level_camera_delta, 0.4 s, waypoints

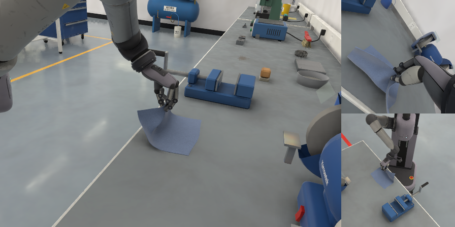R 14 316 667, 7 100 -2, 95 -7 -29, 0, tips 12 33 105, 21 40 105, 7 41 106, -9 36 47. Camera 1197, 4 45 89, 100 -8 0

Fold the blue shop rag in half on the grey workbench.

R500500500t502513495i497495498m498492495r500501500
